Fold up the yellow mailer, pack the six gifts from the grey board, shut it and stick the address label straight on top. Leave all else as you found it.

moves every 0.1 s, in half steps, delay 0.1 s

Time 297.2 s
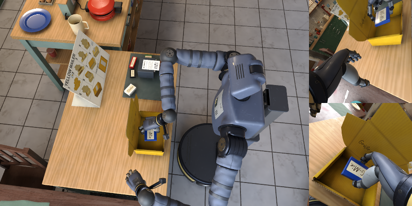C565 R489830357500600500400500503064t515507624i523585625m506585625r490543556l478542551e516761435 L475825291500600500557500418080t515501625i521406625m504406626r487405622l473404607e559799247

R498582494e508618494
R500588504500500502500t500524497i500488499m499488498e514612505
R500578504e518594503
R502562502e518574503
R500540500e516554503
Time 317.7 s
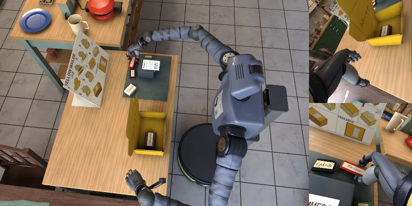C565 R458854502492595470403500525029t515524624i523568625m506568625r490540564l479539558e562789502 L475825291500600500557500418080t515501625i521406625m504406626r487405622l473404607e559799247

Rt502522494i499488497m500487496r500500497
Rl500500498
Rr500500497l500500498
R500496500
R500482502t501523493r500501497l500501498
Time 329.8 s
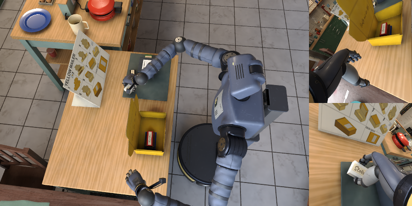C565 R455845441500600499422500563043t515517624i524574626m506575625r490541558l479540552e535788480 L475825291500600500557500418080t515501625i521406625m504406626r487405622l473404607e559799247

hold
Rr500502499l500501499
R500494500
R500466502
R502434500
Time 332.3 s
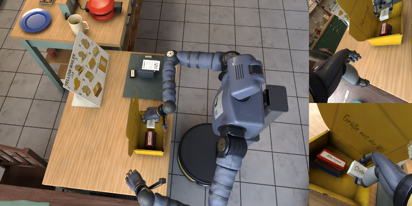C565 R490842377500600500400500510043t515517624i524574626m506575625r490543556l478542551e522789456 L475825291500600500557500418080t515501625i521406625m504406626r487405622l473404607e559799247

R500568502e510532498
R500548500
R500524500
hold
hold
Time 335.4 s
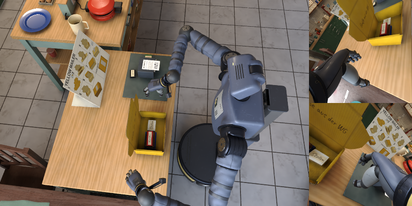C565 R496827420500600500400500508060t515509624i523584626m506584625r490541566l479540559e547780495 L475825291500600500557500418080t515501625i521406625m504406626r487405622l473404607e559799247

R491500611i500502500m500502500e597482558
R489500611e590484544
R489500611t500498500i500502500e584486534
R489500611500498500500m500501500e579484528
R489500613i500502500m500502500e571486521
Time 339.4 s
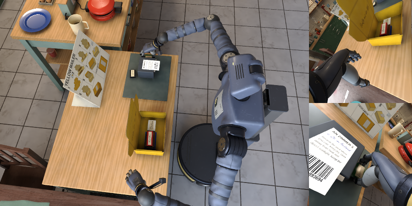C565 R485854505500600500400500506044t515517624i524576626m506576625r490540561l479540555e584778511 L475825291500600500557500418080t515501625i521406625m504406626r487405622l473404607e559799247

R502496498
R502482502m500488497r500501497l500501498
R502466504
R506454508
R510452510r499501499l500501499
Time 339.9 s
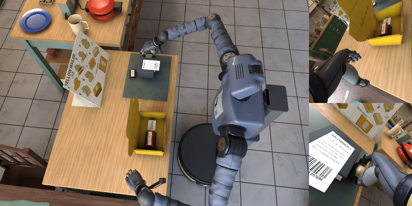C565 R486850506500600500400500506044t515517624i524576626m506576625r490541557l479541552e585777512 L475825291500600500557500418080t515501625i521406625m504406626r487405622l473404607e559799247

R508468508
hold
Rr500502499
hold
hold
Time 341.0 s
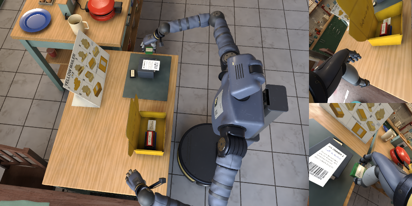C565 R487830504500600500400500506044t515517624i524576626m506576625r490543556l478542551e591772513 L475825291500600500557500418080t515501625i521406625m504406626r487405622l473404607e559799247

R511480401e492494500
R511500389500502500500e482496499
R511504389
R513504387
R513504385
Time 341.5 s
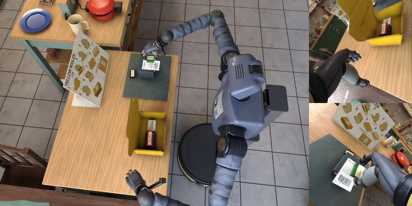C565 R490826477499600500400499507044t515517624i524576626m506576625r490543556l478542551e586772512 L475825291500600500557500418080t515501625i521406625m504406626r487405622l473404607e559799247

R513502387
R515502389
R515502389e431510479
R515502389500502498500e421508474
R513504389e412514464
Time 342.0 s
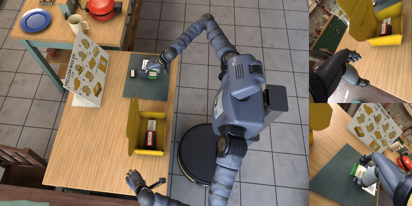C565 R494827450499600500400499507044t515517624i524576626m506576625r490543556l478542551e573775509 L475825291500600500557500418080t515501625i521406625m504406626r487405622l473404607e559799247

R511506387e406518452
R511504385e403518442
R509500385e403516432
R503498388e404514420
R495494388500502500500e408512410
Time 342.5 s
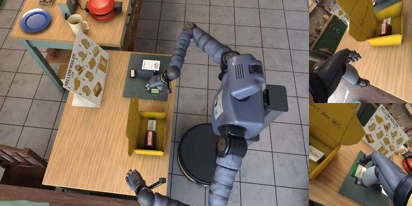C565 R497827417500600500400500508044t515517624i524576626m506576625r490543556l478542551e542780490 L475825291500600500557500418080t515501625i521406625m504406626r487405622l473404607e559800247

R487494388e415508402
R483494389e425506397
R481498389e435504393
R479506395
R484536423
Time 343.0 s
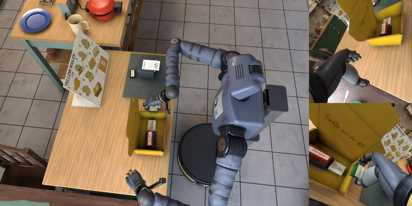C565 R493826387500600500400500509044t515517624i524576626m506576625r490543556l478542551e523782463 L475825291500600500557500418080t515501625i521406625m504406626r487405622l473404607e558800247

R494568454
R497584482
R498582496e510542494
R498568500e508528498
R500548500
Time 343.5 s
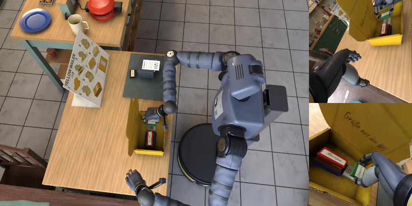C565 R491845378500600500400500509044t515517624i524576626m506576625r490543556l478542551e523792456 L475825291500600500557500418080t515501625i521406625m504406626r487405622l473404607e559799247

R500524500
R500508500
hold
hold
R502498500500502500500t501518497i499490498m500491498
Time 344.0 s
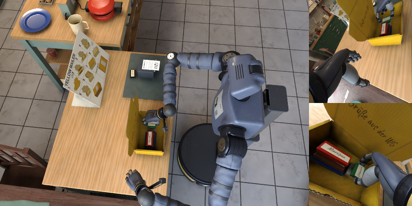C565 R490849378500600500400500509044t515517624i524576626m506576625r490543556l478542551e524794456 L475825291500600500557500418080t515501625i521406625m504406626r487405622l473404607e559799247

Rt500506499i500497499m500497499
R500500500t500499500i500501500m500501500
Rt500498500i500502500m500502500
Rt500498500i500503500m500503500
Rt500497500i500504500m500504500
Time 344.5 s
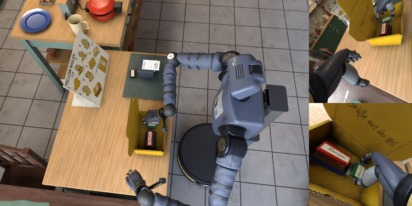C565 R491849378500600500400500510049t515514625i524577625m506577625r490543556l478542551e524794456 L475825291500600500557500418080t515501625i521406625m504406626r487405622l473404607e559799247

Rt500496500i500505500m500504500r500498503l501498502
Rt500498500i500503500r500499503l500499503
Rr500498506l500498506
Rr500499504
R500496500l500500503
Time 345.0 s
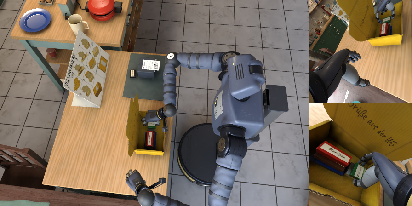C565 R491849378500600500400500510057t515511624i524582625m506582625r490541561l478540556e524794456 L475825291500600500557500418080t515501625i521406625m504406626r487405622l473404607e559799247

R500472500r500500502l501500502
R502442500r500500502
R504414502r500500502e488454505
R512404509500504500500t500499500i500501500m500501500r500500502l500500501e488446505
R538428532502516500500
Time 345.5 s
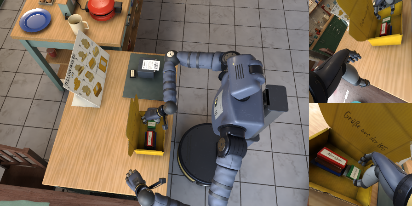C565 R491835378500600500401500510057t515511624i524582625m506582625r490541564l479539559e522785457 L475825291500600500557500418080t515501625i521406625m504406626r487405622l473404607e559799247

R563464555506528498500t500498500i500502500m500502500e503476518
R577488568506534496500e503462522
R581500572506536496500t500498500i500502500m500503500e501442520
R582506576508538496500m500502500e501436520
R580506578508538496500t500498500i500502500m500502500e503438518 Le500500500
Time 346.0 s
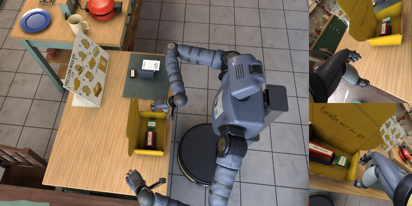C565 R507828392502600503406501533061t515509624i524584625m506585625r490541565l478539560e522777462 L475825291500600500557500418080t515501625i521406625m504406626r487405622l473404607e559799247

R572506579508538496500e507438518 Le500500500
R558504577508538494500t500498500i500502500m500502500e511432516
R526502583508538494500e521426525
R494502584508538494500t500498500i500502500m500502500e530422539
R460502584506536494500e536424540
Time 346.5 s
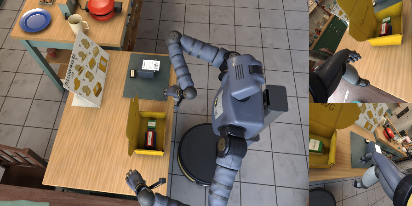C565 R523829412506599508422500563066t515507625i524587625m506587625r490541565l478539560e525759468 L475825291500600500557500418080t515501625i521406625m504406626r487405622l473404607e558800247

R434500579504534494500t500498500i500502500m500502500e536450540
R419498576502530494500e534480542
R415498574502528494500t500498500i500502500m500502500
R413500572504528496500
R413502572504528496500t500498500i500502500
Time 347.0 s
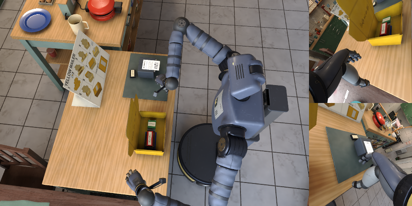C565 R504829435515599507447502585071t515504625i524590626m506590625r490541565l478539560e535750480 L475825291500600500557500418080t515501625i521406625m504406626r487405622l473404607e559799247

R413502572504526496500i500501500m500501500
R413500572504526496500t500498500i500501500m500502500e494508494
R415500570504528498500e485510485
R415500568504528498500i500502500e479514477
R413502566504528498500t500499500m500501500e472520467
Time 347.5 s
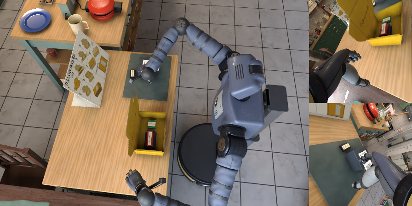C565 R483829453521598505468502595075t515502625i524591626m507592625r490541565l478539560e534752480 L475825291500600500557500418080t515501625i521406625m504406626r487405622l473404607e559799247

R415508568504526496500t500499500m500501500e466530458
R423524562502522498500t500499500e464542454
R436542551502518498500e466552450
R463554530504512500500e476550461
R488554509e489538480
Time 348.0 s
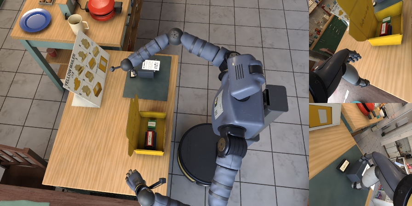C565 R462834470526597501491501600078t515501625i524593626m507593625r490541565l478539560e525761468 L475825291500600500557500418080t515501625i521406625m504406626r487405622l473404607e559800247

R500536498e498522494
Re500506498
hold
hold
R488512503
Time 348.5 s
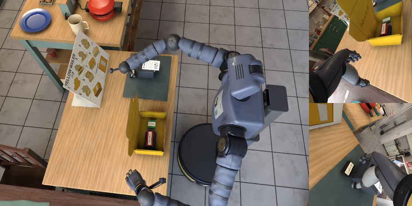C565 R461841471525597502493500600078t515501625i524593626m507593625r490541565l478539560e523766466 L475825291500600500557500418080t515501625i521406625m504406626r487405622l473404607e559799247

R478526505
R482542505
R492550506
R498548504500502500500
R500538502
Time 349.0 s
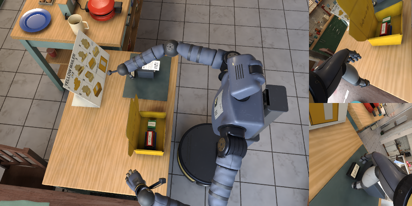C565 R457851472526597502493500600078t515501625i524593626m507593625r490541565l478539560e521776459 L475825291500600500557500418080t515501625i521406625m504406626r487405622l473404607e559799247

R500520500
hold
R500500500
Rt500503500i500496500m500496500
Rt500511500i500489500m500488500
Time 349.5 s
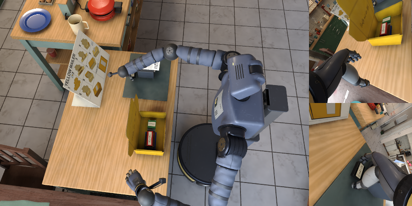C565 R457854472526597502494500600077t515501625i524593626m507593625r490541565l478539560e521778458 L475825291500600500557500418080t515501625i521406625m504406626r487405622l473404607e559799247

Rt500511500i500489500m500488500
Rt500510500i500489500m500488500
Rt500510500i500490500m500495500
Rt500502500i500499500m500499500
Rt501512499i499497499m500496499r500500499l501500498
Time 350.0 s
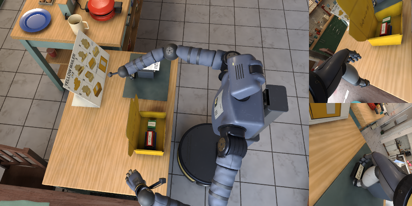C565 R457854472526597502494500600055t514510625i524580626m507580626r490541565l478539560e521778458 L475825291500600500557500418080t515501625i521406625m504406626r487405622l473404607e559799247

Rt502521497i499492499m499491498r500500497
Rt502523496i499489498m499489497l501500497
Rt502524496i499486498m499486497r500500497
Rm500486497r500500497l500500498
Rt501524496l500500498
R500498500m500487497r500500497l500500498
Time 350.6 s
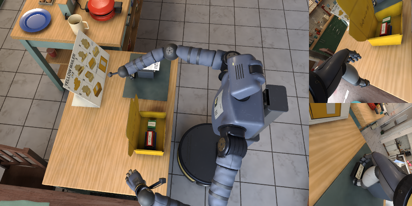C565 R457854472526597502494500600053t515512624i524580625m506579625r490541561l479539556e521778458 L475825291500600500557500418080t515501625i521406625m504406626r487405622l473404607e559799247

R498486500
R498468500r500501497l500501498
R498454498
R498450498
R498468498r500501499l500501498
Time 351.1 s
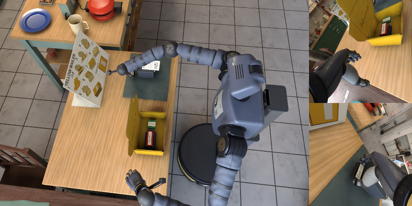C565 R457847472526597502494500600053t515512624i524580625m506579625r490541557l479540553e521774460 L475825291500600500557500418080t515501625i521406625m504406626r487405622l473404607e559799247

hold
hold
R500500500r499501499
hold
R500482500e502482502
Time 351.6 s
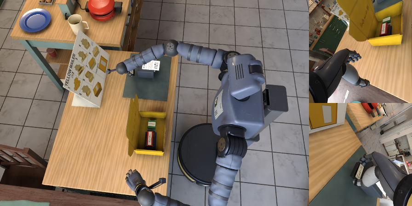C565 R457845472526597502494500600053t515512624i524580625m506579625r490543556l478541551e521772461 L475825291500600500557500418080t515501625i521406625m504406626r487405622l473404607e559799247

R500450500e502464508
R512428489500496500500e513442525
R533422474500490500500
R556440455500482500500
R571470441498476500500
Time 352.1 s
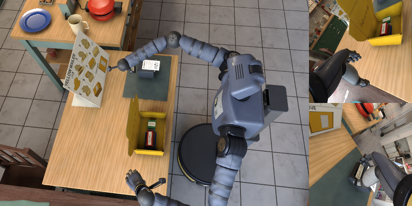C565 R463829467525597504486499599053t515512624i524580625m506579625r490543556l478541551e526758469 L475825291500600500557500418080t515501625i521406625m504406626r487405622l473404607e559799247

R581494430498474498500
R585502426500474498500e523476529
R587502424500472498500e517476517
R589504426500472498500e510482510
R587502426500472498500e506486504
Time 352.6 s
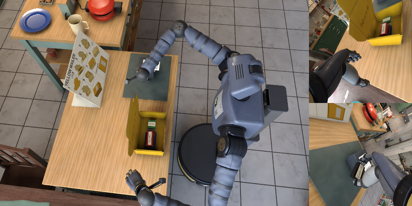C565 R483828450523597510464499593053t515512624i524580625m506579625r490543556l478541551e531752476 L475825291500600500557500418080t515501625i521406625m504406626r487405622l473404607e558799247

R587500428498472498500e502488498
R587500430498472498500e495492488
R587500428500474498500e487492479
R589500426500472498500e480494467
R589498424500472498500e476480449
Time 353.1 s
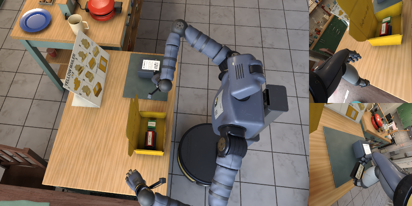C565 R508828429520597516439499579053t515512624i524580625m506579625r490543556l478541551e530748472 L475825291500600500557500418080t515501625i521406625m504406626r487405622l473404607e559799247

R576500420500470498500e471472429
R558502415500466498500e468480417
R526502411498462498500e472494417
R490502412498462498500
R458502416500462498500
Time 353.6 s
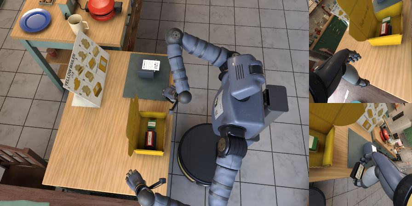C565 R519828407514597522417500556053t515512624i524580625m506579625r490543556l478541551e522744452 L475825291500600500557500418080t515501625i521406625m504406626r487405622l473404607e558800247

R436502421500462500500t500524496
R426498423498462500500e488514465
R422498424498462500500e491514468
R420504426498462500500e492510464
R421510428498462502500
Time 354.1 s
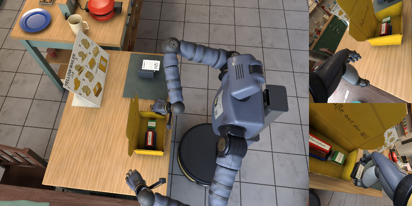C565 R500829386507596525403501524053t514512624i524580625m506579625r490543556l478541551e519747441 L475825291500600500557500418080t515501625i521406625m504406626r487405622l473404607e559800247

R437530443498470502500
R464560468498484502500
R485570489498494502500
R496558500e492548496
R498536504
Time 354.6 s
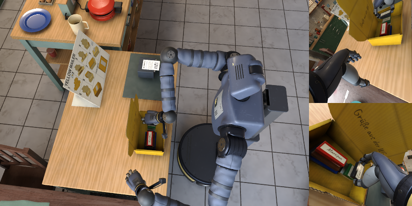C565 R491842377503597526400500510053t514512624i524580625m506579625r490543556l478541551e517757435 L475825291500600500557500418080t515501625i521406625m504406626r487405622l473404607e559800247

R500516502500500500500
hold
hold
hold
Rt501512499i499494500m500493499
R500498502t499500500i500499500m500499500
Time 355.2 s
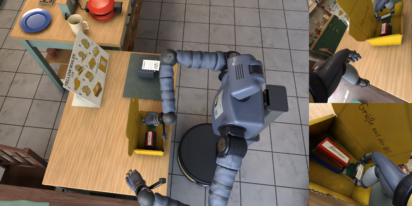C565 R491844378503597526400500510053t514512624i524580625m507579625r490543556l478541551e516759435 L475825291500600500557500418080t515501625i521406625m504406626r487405622l473404607e559800247

Rt500499500i500501500m500501500
Rt500498500i500503500m500503500
Rt500497500i500504500m500504500
Rt500496500i500505500m500506500r500499502l500499501
Rt501498500r501497503l501497503
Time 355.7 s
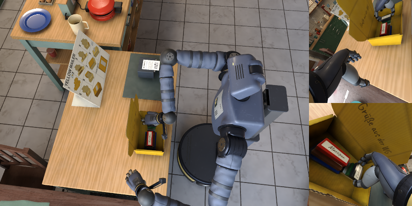C565 R491844378503597526400500510061t514508624i524583625m507583626r490543556l478541551e516759435 L475825291500600500557500418080t515501625i521406625m504406626r487405622l473404607e559800247

Rr500498506l501498505
Rr500499504
R498500500r500500503
R498486500r500500502l500500502
R500460500r500500502
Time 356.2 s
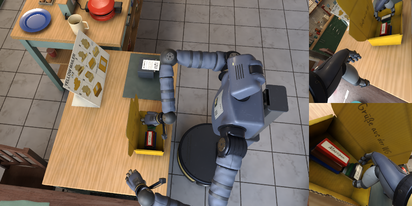C565 R490844378503597526400500510065t515507624i524586625m507587626r490540562l479539556e516759435 L475825291500600500557500418080t515501625i521406625m504406626r487405622l473404607e559800247

R502434502r500500502l500500502
R506418504498498500500r500500502
R511420512496490502500t500499500i500502500m500501500r500500502l501500502e516444537
R517438523492478504500
R523460531488468505500t500498500i500502500m500502500
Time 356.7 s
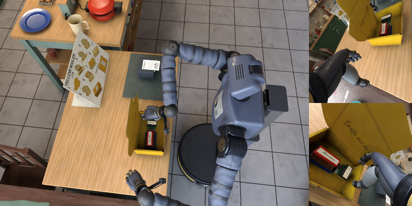C565 R492824380499597523400498501067t515506624i524588625m507588626r490540566l479539559e520746444 L475825290500600500557500418080t515501625i521406625m504406626r487405622l473404607e559799247

R526478533486466505500
R526488533486466507500t500498500i500502500m500502500
R526494533486466507500
R525494531488466505500t500498500i500502500m500502500e538502584
R526494533488466505500e544504584
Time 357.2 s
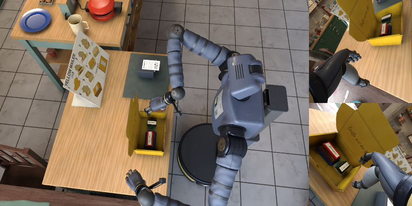C565 R499821388488599509405491470072t515504624i524590625m507590626r490540566l479539559e528745467 L475825291500600500557500418080t515501625i521406625m504406626r487405622l473404607e559800247

R526494533486466507500t500498500i500502500m500502500e550512586
R528494533486466507500
R528494533486466505500t500498500i500502500m500502500
R526494533486468505500
R521492531486468507500t500498500i500502500m500502500
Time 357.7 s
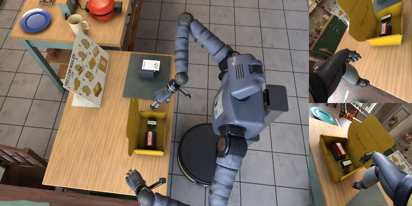C565 R506819396482598492419481444077t515501625i524593625m507593626r490540566l479539559e544749490 L475825291500600500557500418080t515501625i521406625m504406626r487405622l473404607e559799247

R521494531488468505500
R517494525490474504500
hold
R502500502
hold
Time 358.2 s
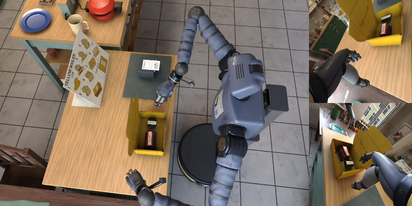C565 R509818401481596482431474432079t515500624i524594626m507594626r490540566l479539559e556751499 L475825291500600500557500418080t515501625i521406625m504406626r487405622l473404607e559799247

hold
hold
B499500500
B491500500
B478500500
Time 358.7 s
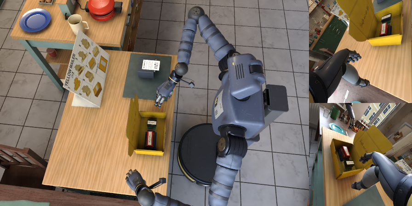C565 R510818401482597482431474433079t515500624i524594626m507594626r490540566l479539559e557751499 L476826291500600500557500418080t515501625i521406625m504406626r487405622l473404607e560799247

B470500500
B473500499
B485500499
hold
hold
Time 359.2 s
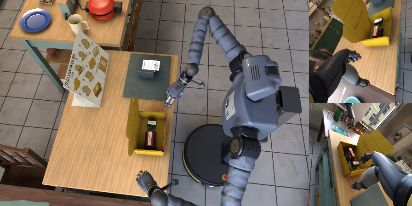C565 R523817399480596482431473433079t515500624i524594626m507594626r490540566l479539559e567751498 L489824289499600500557501418080t515501625i521406625m504406626r487405622l473404607e570799245

hold
hold
hold
hold
hold
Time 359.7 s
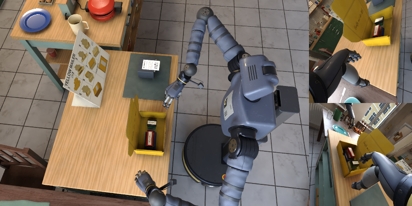C565 R521817399481597482431474433079t515500624i524594626m507594626r490540566l479539559e567751498 L487825289500600500557500418080t515501625i521406625m504406626r487405622l473404607e570799245

hold
hold
hold
Rt500498500i498502500m499495499
Rt501495500i496506500m498476492
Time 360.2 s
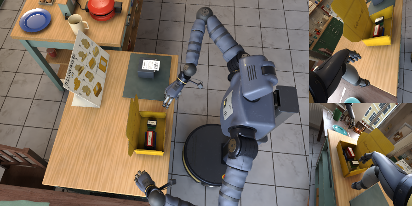C565 R520818399481597482431474433080t515500624i524594626m507594626r490540566l479539559e567751498 L487825289500600500557500418080t515501625i521406625m504406626r487405622l473404607e570799245

Rt500491499i493509499m499455471
Rt500491498i493508498m500459455
Rm502478461
Ri498502499
Rm500499493
